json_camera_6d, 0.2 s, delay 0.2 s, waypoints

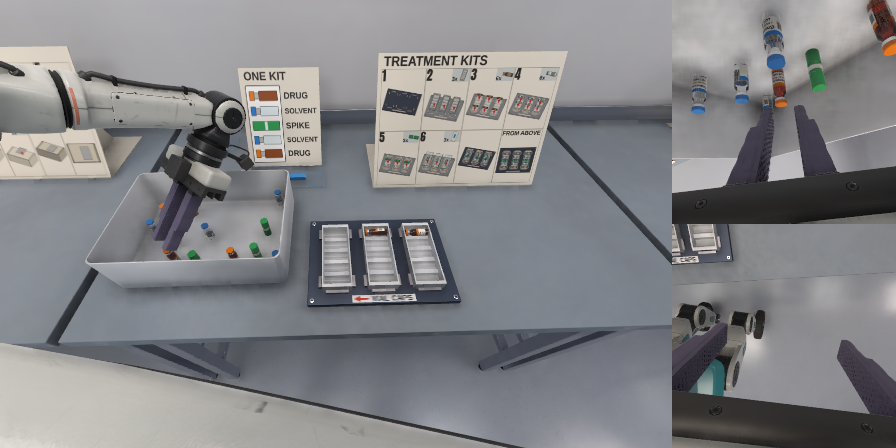R 362 35 182, 0 61 79, 98 14 -11, 128. L -322 29 497, -48 87 14, 78 49 -39, 25. Base. Head 10 52. Camera 487, 0 -61 -79
{"right": {"position": [0.362, 0.035, 0.182], "rotation": [0.174, -0.778, 0.604, 0.985, 0.137, -0.107], "gripper": 0.128}, "left": {"position": [-0.322, 0.029, 0.497], "rotation": [0.405, 0.073, 0.911, 0.781, 0.491, -0.386], "gripper": 0.025}, "base": [0.000, 0.000, 0.000], "head": [0.175, 0.910]}

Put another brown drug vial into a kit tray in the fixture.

{"right": {"position": [0.362, 0.034, 0.182], "rotation": [0.174, -0.778, 0.604, 0.985, 0.137, -0.107], "gripper": 0.128}, "left": {"position": [-0.323, 0.030, 0.500], "rotation": [0.407, 0.069, 0.911, 0.778, 0.497, -0.385], "gripper": 0.025}, "base": [0.000, 0.000, 0.000], "head": [0.175, 0.910]}
